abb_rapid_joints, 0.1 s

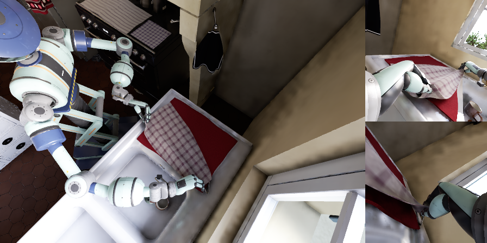R joints 48 59 -39 61 112 -14 -71, 733 -571 961, 71 -21 -67, 69 36 62, 0, tips 16 40 125, 22 52 126, 3 49 125, -12 47 122. L joints 72 11 -93 112 4 -65 143, 484 -204 959, 17 -83 -53, -98 -14 -11, 0, tips 18 -42 126, 23 -54 127, 8 -50 127, -13 -47 122. Torso joints 371. Camera 607 -625 1842, 8 41 -91, 99 -12 4
T_ROB_R: MoveAbsJ [47.5,58.8,-38.6,61.2,112.2,-14.1,-71.4], vmax, fine, tool0;
T_ROB_R: g_MoveTo 0.0;
T_ROB_R: Set_thumb [16.1,39.6,125.4];
T_ROB_R: Set_index [21.6,52.1,126.2];
T_ROB_R: Set_middle [3.3,49.0,124.6];
T_ROB_R: Set_ring [-12.3,47.2,121.9];
T_ROB_L: MoveAbsJ [72.2,11.2,-93.5,112.0,4.2,-65.0,143.2], vmax, fine, tool0;
T_ROB_L: g_MoveTo 0.0;
T_ROB_L: Set_thumb [18.5,-41.9,125.9];
T_ROB_L: Set_index [22.7,-53.7,126.7];
T_ROB_L: Set_middle [8.0,-50.3,127.3];
T_ROB_L: Set_ring [-12.7,-47.0,122.1];
Set_torso [370.5];

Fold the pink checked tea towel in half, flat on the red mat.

T_ROB_R: MoveAbsJ [47.6,59.0,-39.0,61.4,112.0,-13.8,-70.9], vmax, fine, tool0;
T_ROB_R: g_MoveTo 0.5;
T_ROB_R: Set_thumb [19.0,74.6,107.9];
T_ROB_R: Set_index [18.5,30.2,115.5];
T_ROB_R: Set_middle [4.4,41.7,120.5];
T_ROB_L: MoveAbsJ [72.2,11.2,-93.5,112.0,4.2,-65.1,143.2], vmax, fine, tool0;
T_ROB_L: Set_thumb [18.7,-78.9,108.1];
T_ROB_L: Set_index [18.6,-30.5,116.3];
T_ROB_L: Set_middle [4.7,-37.1,119.8];
T_ROB_L: Set_ring [-12.7,-46.9,122.1];
